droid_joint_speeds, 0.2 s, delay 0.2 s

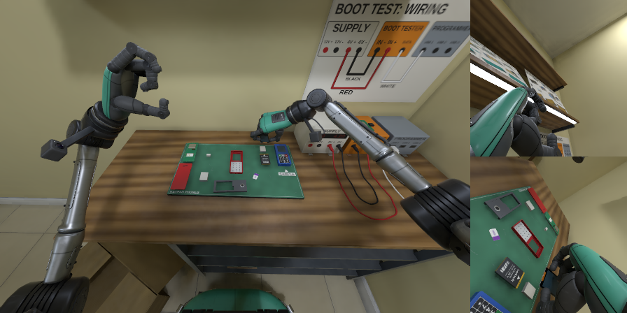R joints 65 35 -47 79 89 -68 -70, 614 -107 73, 31 10 -94, -3 99 10, 19, tips 16 22 107, 17 69 107, 6 43 68, -10 41 61, -22 40 55. L joints 25 22 4 112 139 -59 -48, 445 121 341, -1 -100 -1, -24 1 -97, 25, tips 16 -19 106, 16 -74 107, 6 -44 73, -10 -40 65, -22 -39 59. Torso joints 205. Base. Head 0 36. Camera 162 0 453, 70 0 -72, 0 -100 0

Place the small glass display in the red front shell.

[-0.26, 0.13, 0.38, 0.34, 0.50, 0.12, 0.23, 0.83, 0.000, 0.000, 0.000, 0.000, 0.000, 0.000, 0.000, 0.000, 0.000, 0.000, 0.000, 0.000, 0.000, 0.000, 0.000, 0.02, -0.02, -0.12, 0.04, -0.05, 0.11, -0.03, 0.73, 0.000, 0.000, 0.000, 0.000, 0.000, 0.000, 0.000, 0.000, 0.000, 0.000, 0.000, 0.000, 0.000, 0.000, 0.000, -0.002, 0.000, 0.000, 0.00, 0.00, 0.00]
